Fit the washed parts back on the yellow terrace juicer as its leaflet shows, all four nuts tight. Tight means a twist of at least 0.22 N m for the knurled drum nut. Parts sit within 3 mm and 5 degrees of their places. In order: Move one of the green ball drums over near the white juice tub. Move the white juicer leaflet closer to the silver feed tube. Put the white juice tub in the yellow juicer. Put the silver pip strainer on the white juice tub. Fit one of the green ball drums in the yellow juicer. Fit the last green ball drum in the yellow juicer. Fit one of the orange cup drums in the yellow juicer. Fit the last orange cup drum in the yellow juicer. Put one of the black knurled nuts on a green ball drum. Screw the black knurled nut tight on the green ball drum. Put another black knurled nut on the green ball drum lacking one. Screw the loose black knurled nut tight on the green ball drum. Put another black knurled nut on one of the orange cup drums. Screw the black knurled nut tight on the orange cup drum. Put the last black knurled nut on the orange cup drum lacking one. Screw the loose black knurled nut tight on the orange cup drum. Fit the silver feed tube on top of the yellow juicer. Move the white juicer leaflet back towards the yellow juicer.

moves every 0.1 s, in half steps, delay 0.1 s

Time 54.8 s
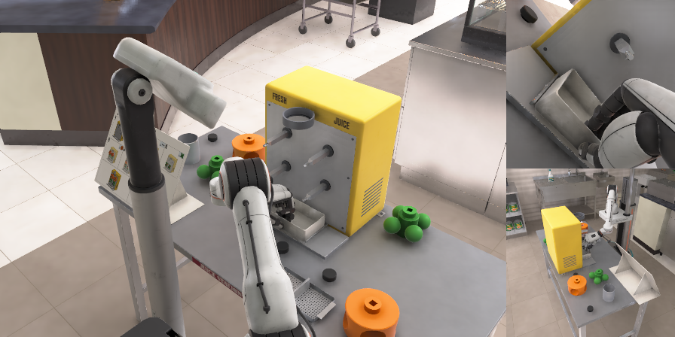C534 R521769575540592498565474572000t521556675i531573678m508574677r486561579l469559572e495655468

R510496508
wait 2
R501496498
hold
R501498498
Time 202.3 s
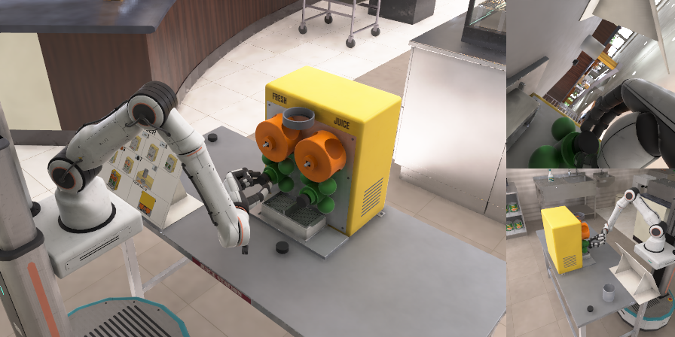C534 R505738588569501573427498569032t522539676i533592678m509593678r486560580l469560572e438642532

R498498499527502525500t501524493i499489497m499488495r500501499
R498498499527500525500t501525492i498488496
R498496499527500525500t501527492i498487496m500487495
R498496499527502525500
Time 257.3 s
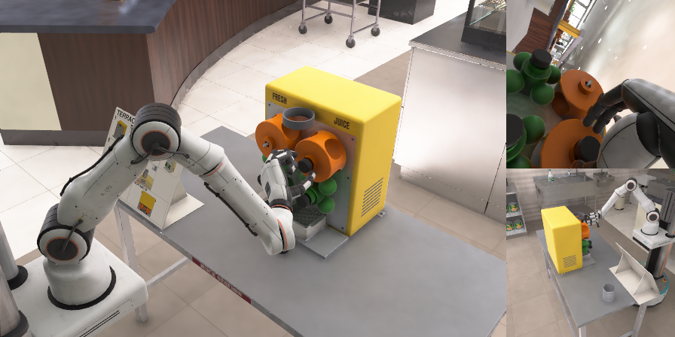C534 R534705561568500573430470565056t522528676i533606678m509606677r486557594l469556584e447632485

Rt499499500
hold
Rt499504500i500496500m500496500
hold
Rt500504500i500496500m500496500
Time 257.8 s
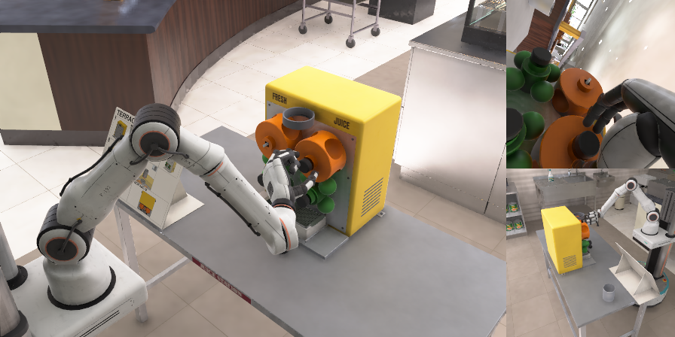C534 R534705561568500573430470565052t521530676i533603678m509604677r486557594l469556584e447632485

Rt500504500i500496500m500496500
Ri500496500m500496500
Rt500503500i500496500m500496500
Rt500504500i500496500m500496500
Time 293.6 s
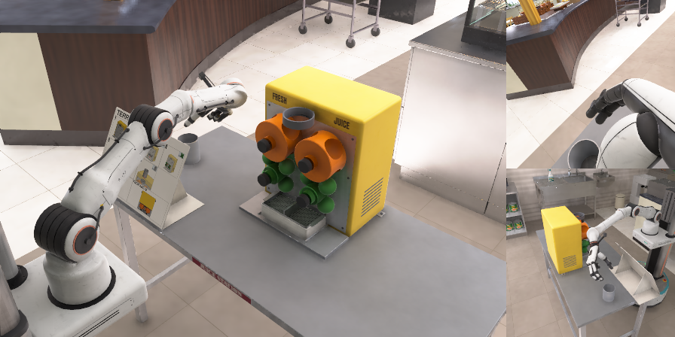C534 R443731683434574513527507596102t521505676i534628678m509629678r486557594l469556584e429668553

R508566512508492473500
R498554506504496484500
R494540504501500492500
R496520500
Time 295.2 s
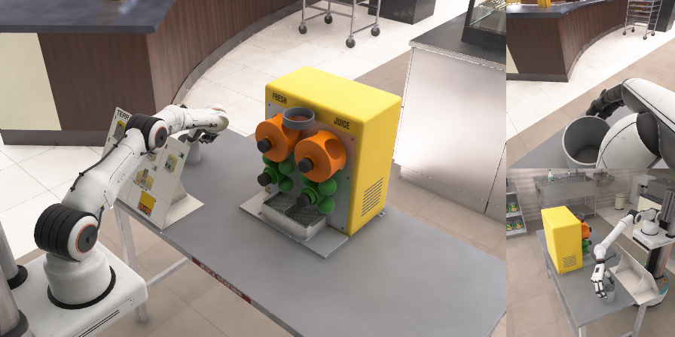C534 R431760689444582513524500597102t521505676i534628678m509629678r486557594l469556584e423676558

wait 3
Rt500506500i500494500m500495500
hold
Rt500506500i500494500m500495500
Rt500505500i500494500m500495500
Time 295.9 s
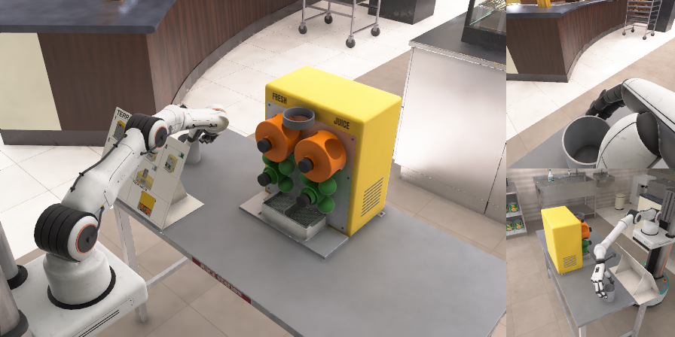C534 R431760689444582514524500597092t521510676i534622678m509624678r486557594l469556584e423675558

Rt500505500i500494500m500495500
Rt500505500i500494500m500495500
Rt500499500i500495500m500495500
Ri500495500m500495500
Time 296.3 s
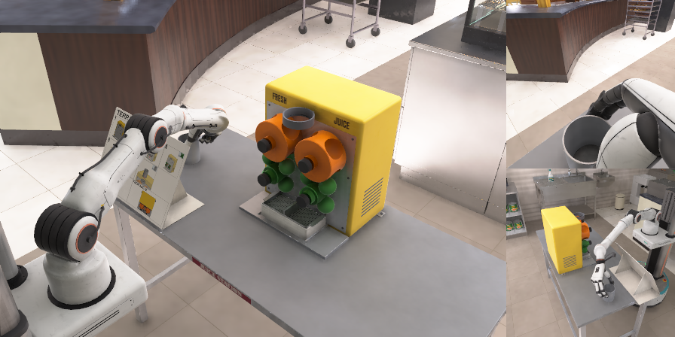C534 R431760689444582514524500597080t521515676i534615678m509618678r486557594l469556584e423675558

Ri499500500m500500501
Rt500508500i499498500m500498500r500500499l501500499
Rt501516500i499495500m500495499r500500496l501500496
Rt501522498i500491499m500491498
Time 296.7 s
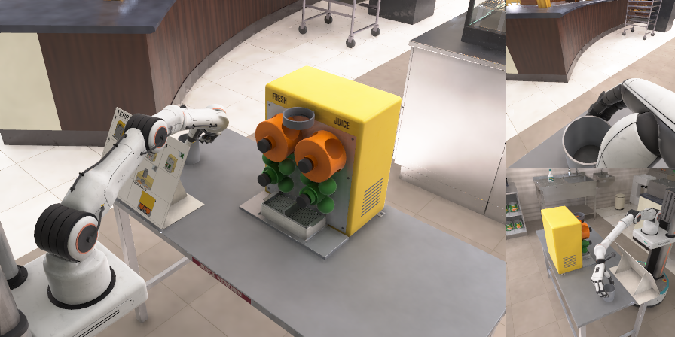C534 R431760689444582514524500597078t521515677i533613678m509616678r486557593l470556584e423675558

Rt501519498r500500496l501501496
Rt501520498i499489499m500490498r500500496l501501497
Rr500500496l501501497
Rr500501496l500501497
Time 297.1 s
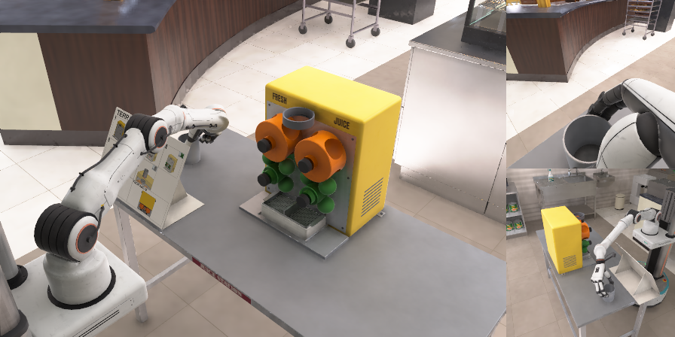C534 R431760689444582514524500597076t521517677i534612678m509615678r486557587l470557578e423675558

Rr500501496l500501497
hold
Rr499501496l500501497
R501494498
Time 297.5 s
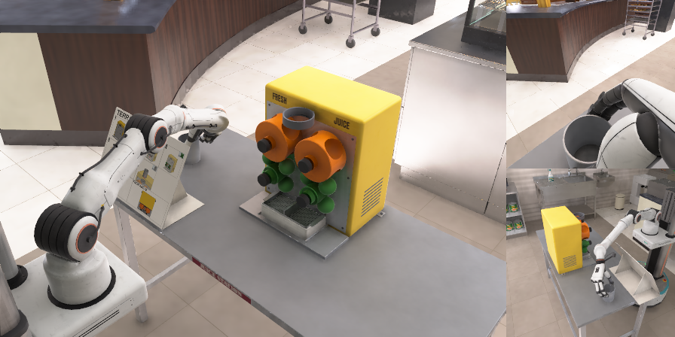C534 R431760689444582514524500597076t521517677i534612678m509615678r486558583l470558575e423676558

hold
Rr500502499
hold
hold
R503464497r499502499l500500499
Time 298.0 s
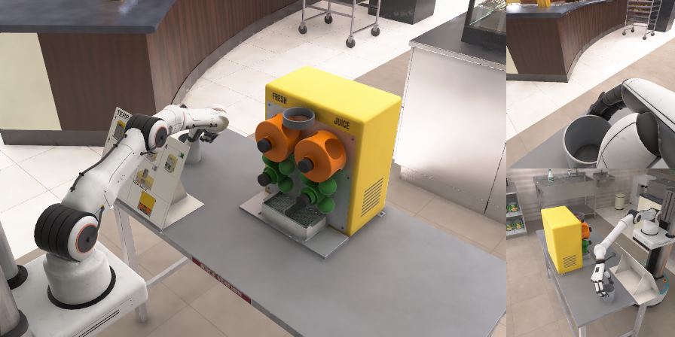C534 R431760689444582514524500597076t521517677i533612678m509615678r486560580l469559573e423676558

R508430497499502497500
R522400493498504495500
R535396488498506495500
R551396483497512492500
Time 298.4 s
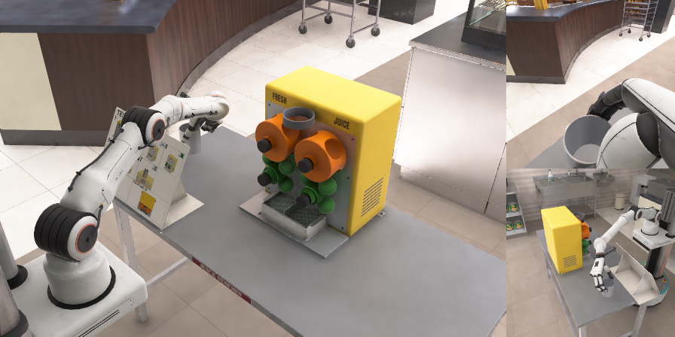C534 R436742688446583515527500596076t521517677i533612678m509615678r485561579l469559572e423666555

R559400480495514492500
R562404477495514492500
R564408473495516492500
R562408468494518493500
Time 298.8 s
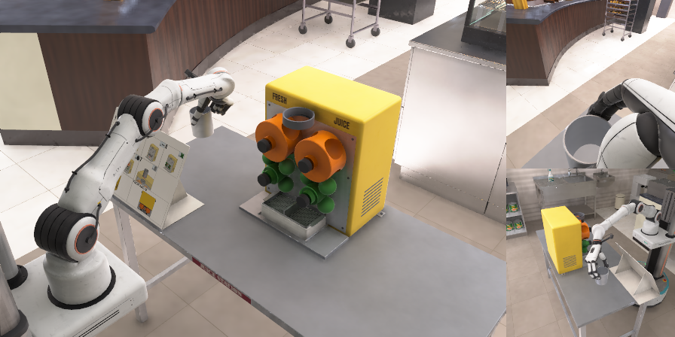C534 R449723684453587518538502592076t521517677i533612678m509615678r485561579l469559572e424655549

R559404463493518495500
R556406460493520497500
R553404456493522497500
R547404451492522499500
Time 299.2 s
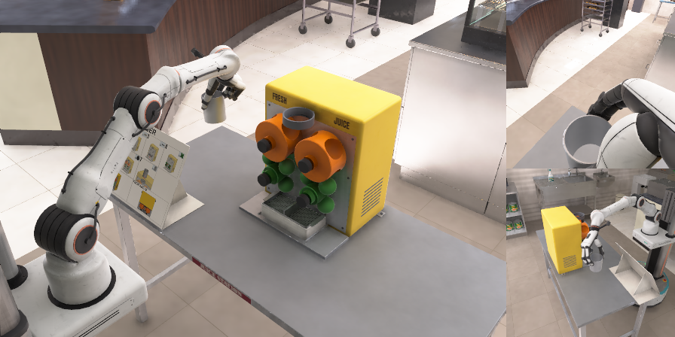C534 R462703677458588521553505585076t521517677i533612678m509615678r485561579l469559572e424646542

R545402444491524501500
R542404441490524503500
R539404438492526505500
R536408435492530505500
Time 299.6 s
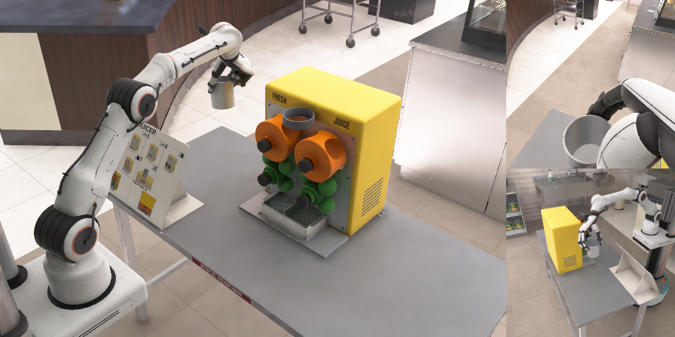C534 R471683665460588524568511573076t521517677i533612678m509615678r485561579l469559572e423638535

R531410431490532505500
R530412428490532505500
R531414424492534505500
R533416420492538503500
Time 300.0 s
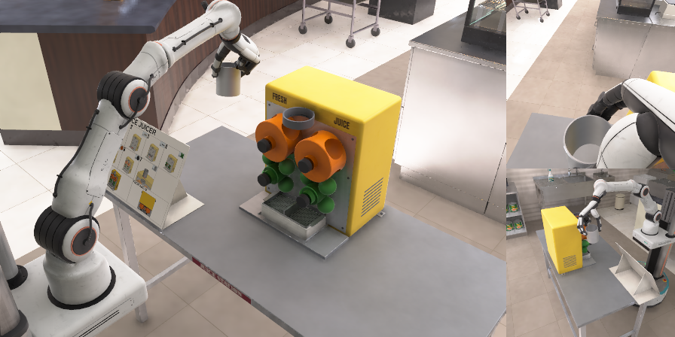C534 R478665650463588530583518552076t521517677i533612678m509615678r485561579l469559572e420630527

R531420420493540502500
R536426417494540498500
R541432415496542494500
R546436415498544493500
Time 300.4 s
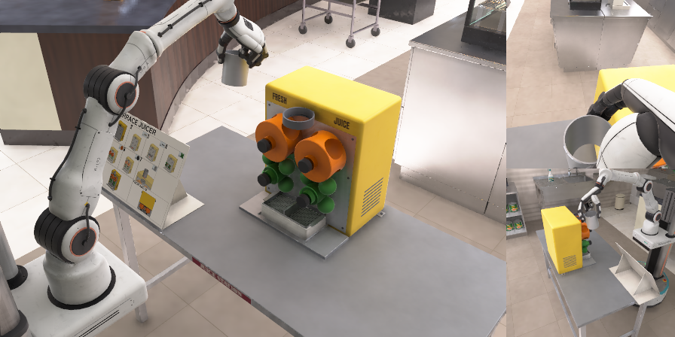C534 R487649634474589538596518523076t521517677i533612678m509615678r485561579l469559572e415622518

R548442414499544491500
R556454415499544487500
R564462413501546485500
R567474414501546485500
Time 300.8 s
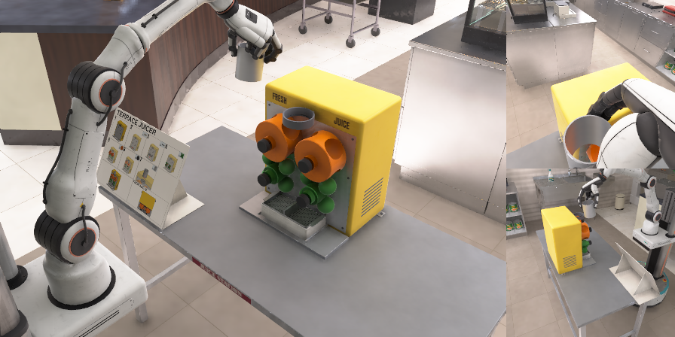C534 R500639616495589546599510490076t521517677i533612678m509615678r485561579l469559572e410617509

R572486418504548484500
R574504426505548487500
R573516427506548490500
R573528427505548491500
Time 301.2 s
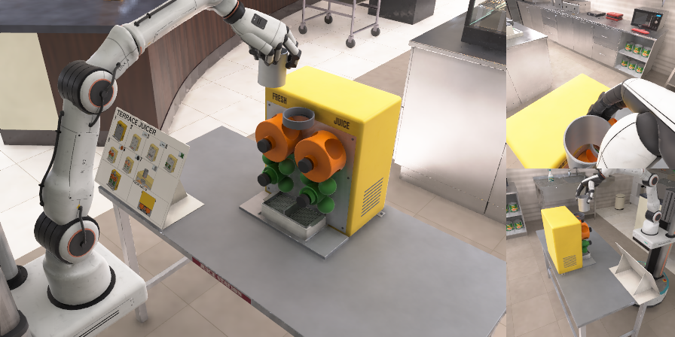C534 R517639600520586548590504456076t521517677i533612678m509615678r485561579l469559572e408615505

R568536436505546493500
R554546450505538493500
R535548464504526495500
R518538477501516496500
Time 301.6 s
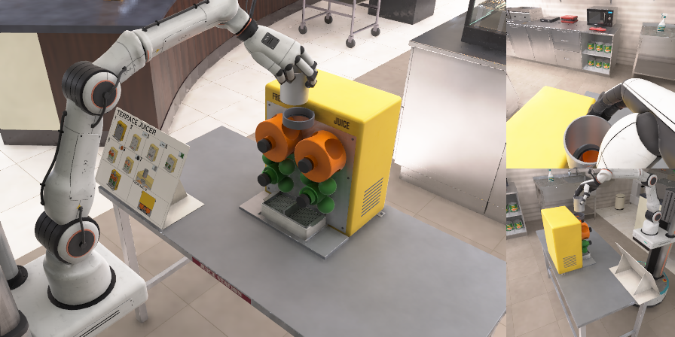C534 R530648589536582544575503434076t521517677i533612678m509615678r485561579l469559572e410616505

R509530487501508498500
R501518496500504500500
hold
hold
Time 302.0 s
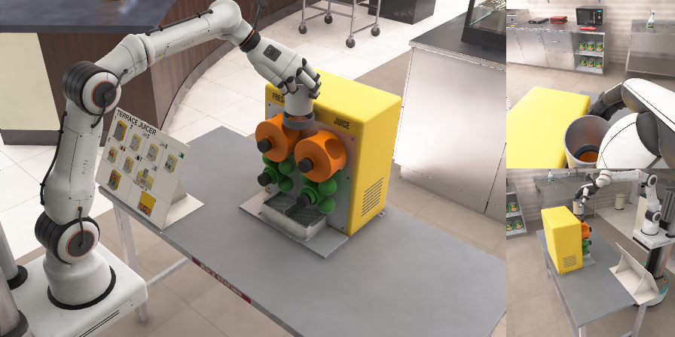C534 R531652588538582543572503431076t521517677i533612678m509615678r485561579l469559572e410616505

R499496497
hold
R501500498497500501500
R501504498496500500500
R501508498
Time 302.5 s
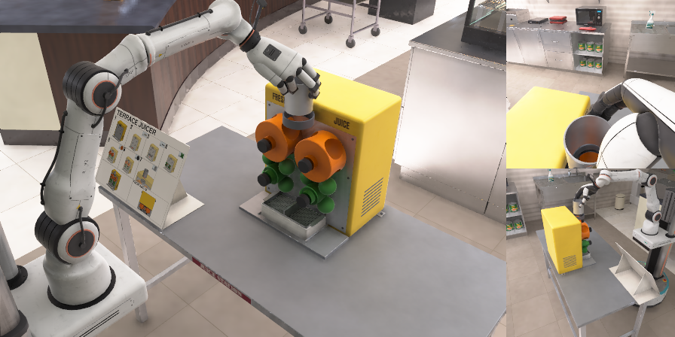C534 R532652588538583542572502431076t521517677i533612678m509615678r485561579l469559572e411616506

R500508500497500501500
R501506498496500500500
R500506500
R499508497
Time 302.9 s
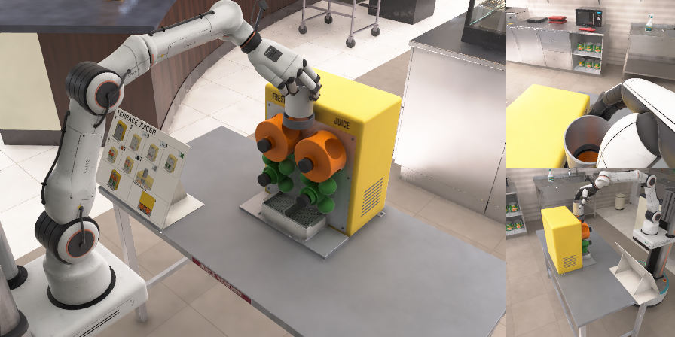C534 R532655588537584540572500431076t521517677i533612678m509615678r485561579l469559572e412617507

R497508497
R497508497500500500500
R499508497
R499508497
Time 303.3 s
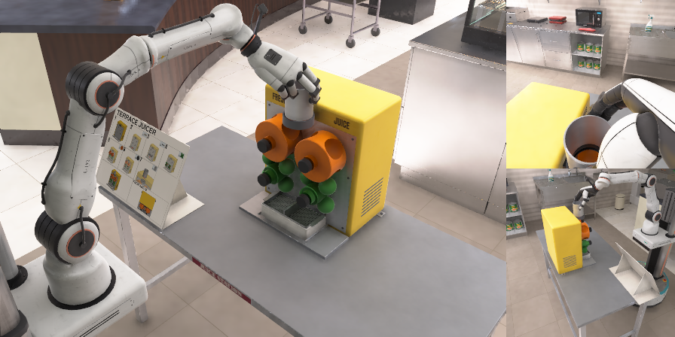C534 R532657588537584540572500431076t521517677i533612678m509615678r485561579l469559572e412617507

R499508497
R499508497
R499508497
R499508497
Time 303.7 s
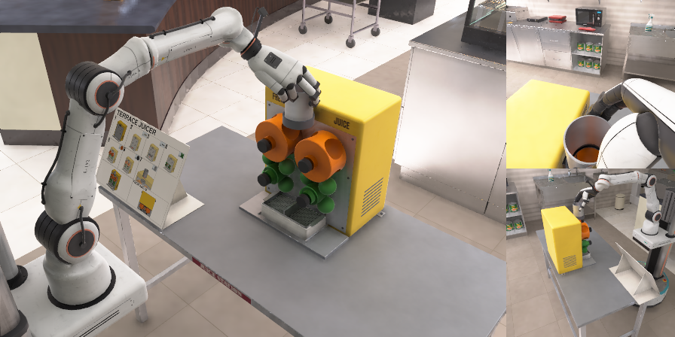C534 R532660588537584539572500431076t521517677i533612678m509615678r485561579l469559572e411617507

R497508497t503520498m499491499
R497510497
R499508497
hold
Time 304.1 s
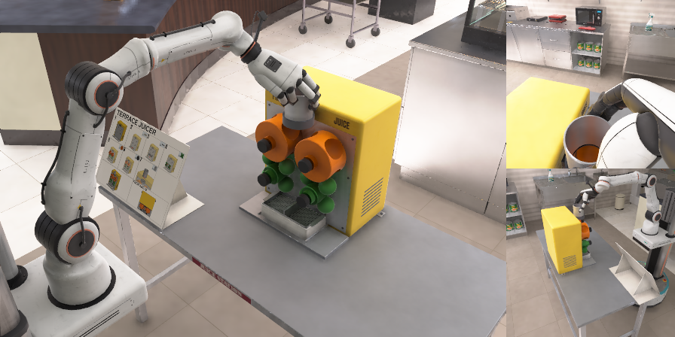C534 R532662588538584539572500431076t522517677i533612678m509615678r485561579l469559572e411616506

R499498497
hold
Rt500520498m500491499
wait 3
Rt500511499i500494499m500495499
Rt500501500i500499500m500499500
Rt500499500i500501500m500501500
Rt500499500i500502500m500502500
Rt500499500i500502500m500502500
Rt500498500i500503500m500503500
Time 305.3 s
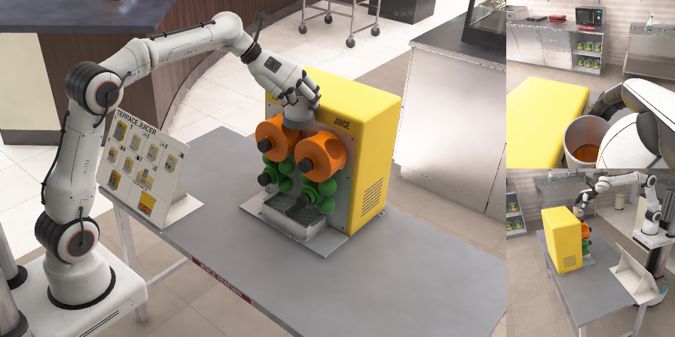C534 R532662588537584539572500431080t522514677i534614678m509617678r485561579l469559572e411617506

Rt500493500i500509500m500507500r500499502l500499502
Rt499490500i500513500m500511500r500499506l501497507
Rt499493500m500508500r500498505l501498505
Rr500498509l502497505
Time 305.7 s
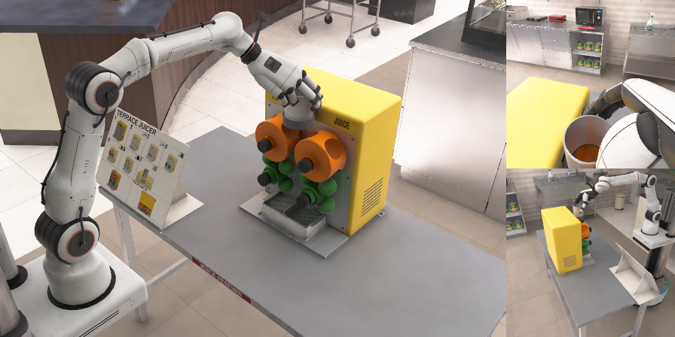C534 R532662588537584539572500431101t522505677i534627678m509627678r486560585l469556577e411617506

Rl501499506
Rr500501505
R494486493r500500503l500501504
R484462481
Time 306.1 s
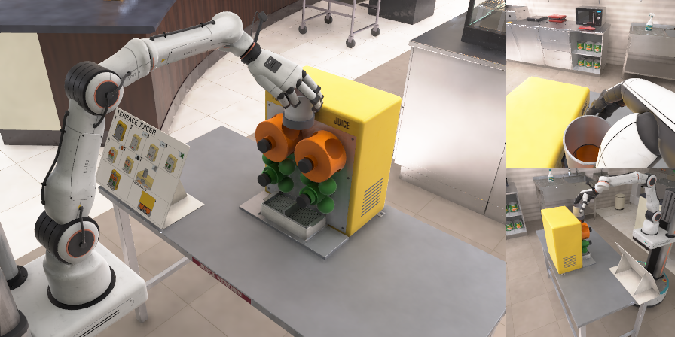C534 R532661588537584539572500431102t521505677i534628678m509628678r486559592l470555583e411616506

R473438470
R467432464r500499501
R467438464
R471454470
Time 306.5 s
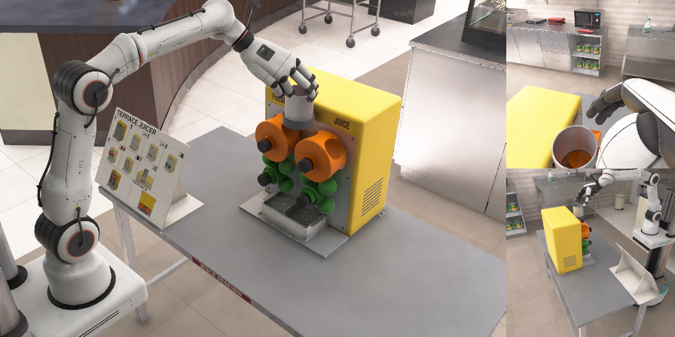C534 R525648581538584540572500431102t521504677i534628678m509628678r486557594l469556585e405613500

R480472479
R489488489
hold
R501500498
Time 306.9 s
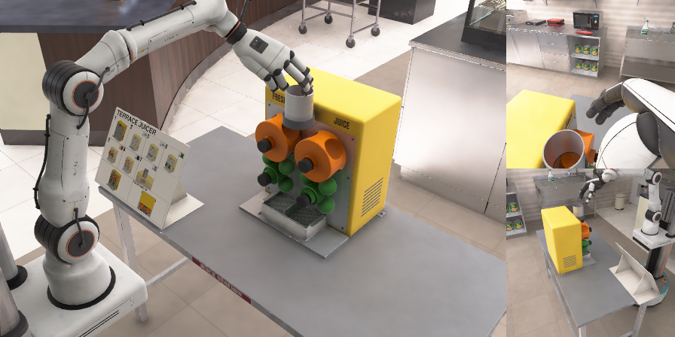C534 R523645578537584540572500431102t521504677i534628678m509628678r486557594l469556585e403612498

hold
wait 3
R499500497
hold
hold
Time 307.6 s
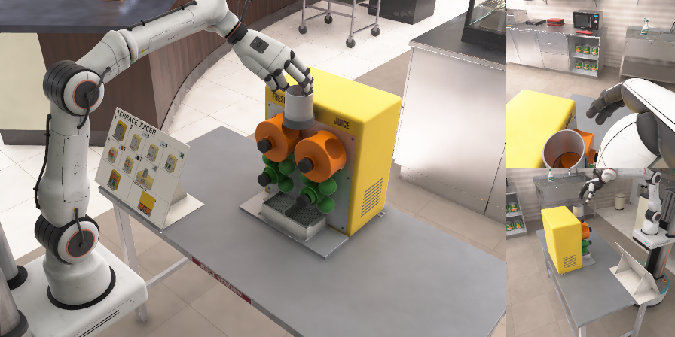C534 R523645578537584539572500431102t521504677i534628678m509628678r486557594l469556585e403612498

hold
R473492509490488503500t500505500i500495500m500495500
R446488522481476504500t500510500i500489500m500490500
R425492538474468505500t500511500i500488500m500488500
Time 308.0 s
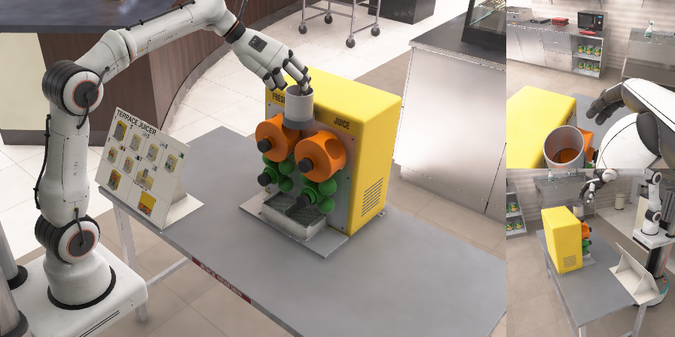C534 R519644580534586538576498435096t521507677i534625678m509625678r486557594l469556585e403612498

R416506545470466510500t500511500i500488500m500488500
R415520553470466512500t500510500i500488500m500488500
R418530556472466513500t500510500i500488500m500487500
R423538556475470514500t500509500i500488500m500487500
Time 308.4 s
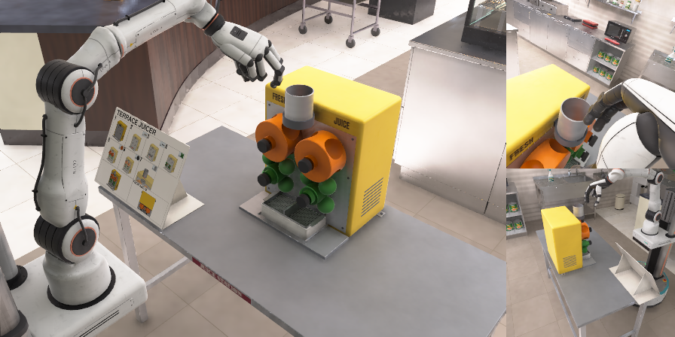C534 R499648591519595523591491460062t521523677i534606678m509606678r486557594l469556585e400612500

R423542556477472515500t500509500i500488500m500487500
R423546554479472515500t500510500i500495500m500494500
R422548553479472515500t500510500i500495500m500496500
R422548552482472514500t500501500m500497499
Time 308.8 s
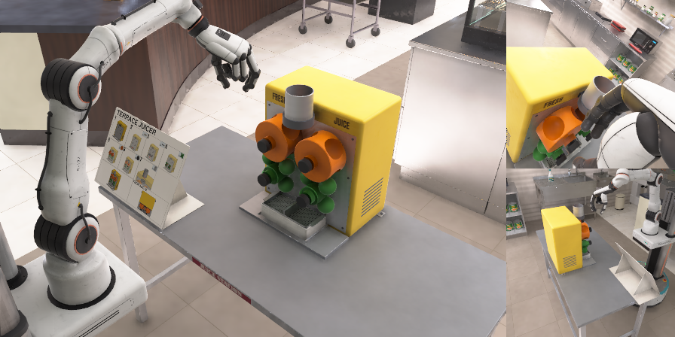C534 R481658602506599508598495481039t521535677i534596678m509595678r486557594l469556585e400614507

R420548551482472514500t500506498i499493499m500494498r500500497l501500498
R420548546484472513500t500504500i500499500m500499500r500500501l501500500
R418546546484470513500t500507499i500498499m500498499r500500499l500500499
R419544544487468512500t500499501i500502501m500502501r500500501l500500501
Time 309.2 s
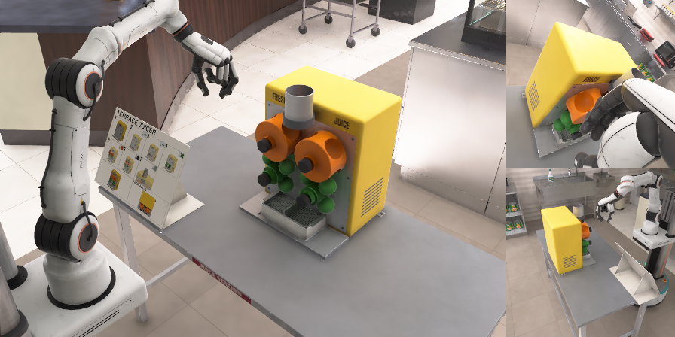C534 R464669613497600494600503502029t522541676i533591678m509591677r486557593l470556584e399616513

R416544547487466512500t500499500
R414542546487464512500m500502501r500500501
R413540548488464510500
R415538549486462508500
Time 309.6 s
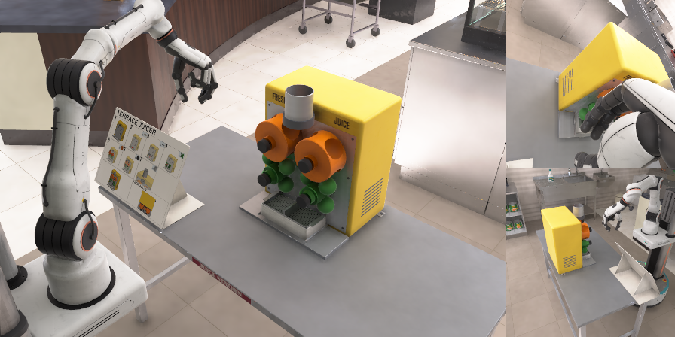C534 R445678623493598482595512527032t521540676i533593679m509593678r486557594l470556584e396619520

R414540550485460505500
R413542552484460502500
R412546550482460502500
R416550547481462499500
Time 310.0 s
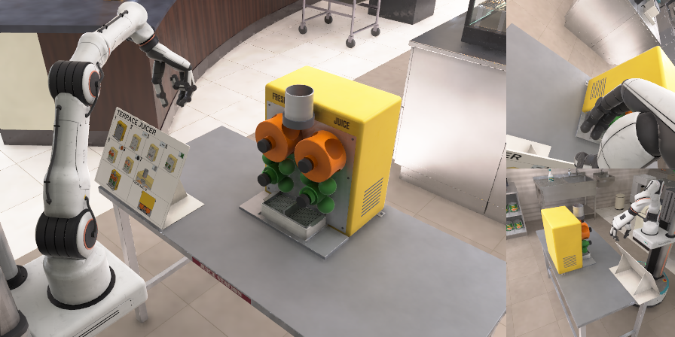C534 R426688633500594466583519553032t521540676i533593679m509593678r486557594l470556584e392625530

R420552542480468497500
R433554534482474495500
R449556527486480497500
R472548517492486499500
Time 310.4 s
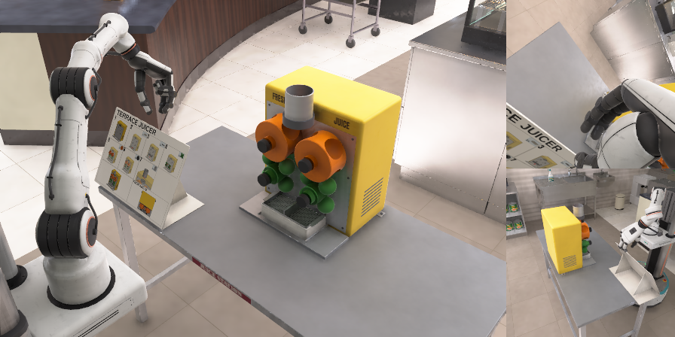C534 R412699641511588454571525565032t521540676i533593679m509593678r486557594l470556584e386634542

R488538510
R499518504502498501500
hold
R499496497502500501500
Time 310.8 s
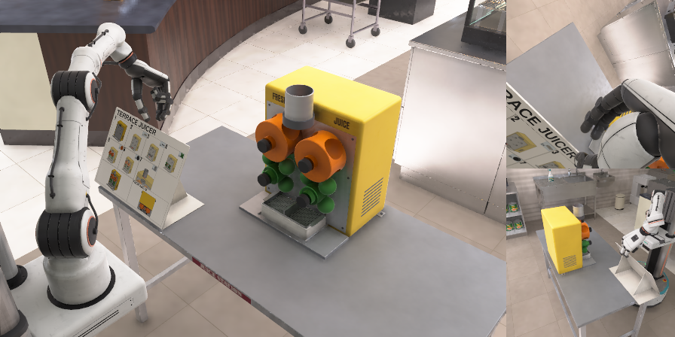C534 R410705643513587453569526567032t522540676i533593679m509593678r486557594l470556584e386636544

hold
R499500497
R494516493500498500500
R490534488500494500500
R485544483500494500500
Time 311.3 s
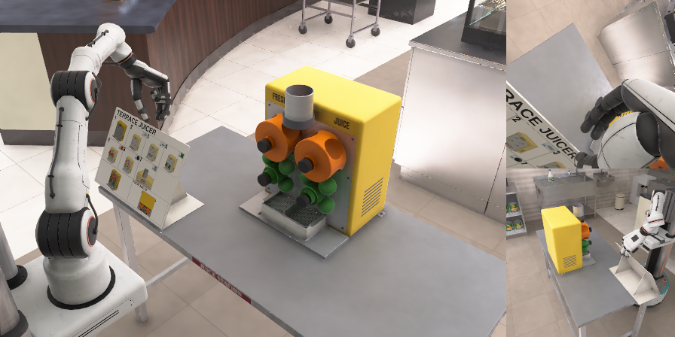C534 R409708642513587453568526568032t522540676i533593679m509593678r486557594l470556584e385635543

R485542483
R487536484502498501500
R491526486
hold
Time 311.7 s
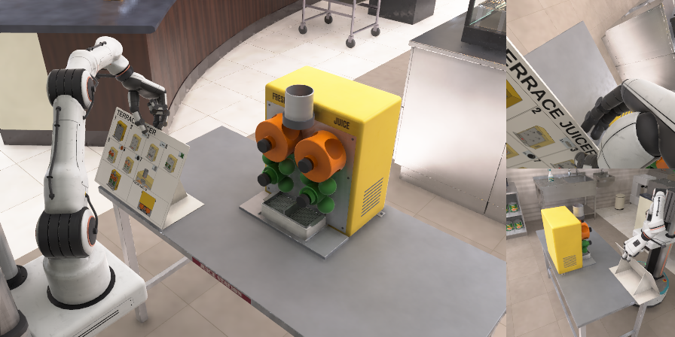C534 R406716640515587454566526570032t521540676i533593679m509593678r486557594l470556584e384633541

R498502495
hold
hold
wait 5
R501498496t500504501i500493500m500495500
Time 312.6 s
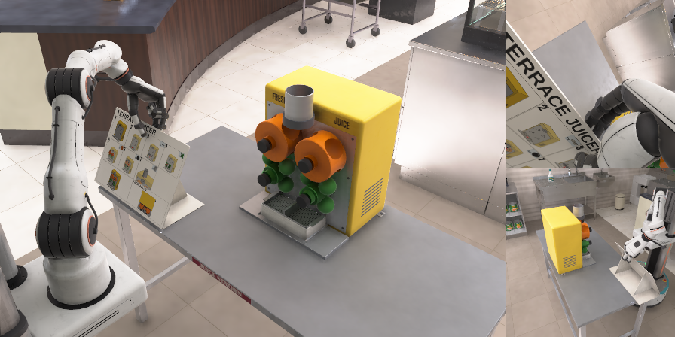C534 R406718639514588454566526570032t521540676i533593679m509593678r486557594l470556584e384633540

hold
Rt500505500i500493499m500494500
R501496498t500506500i500493500m500495500
Rt500506500i500494500m500495500
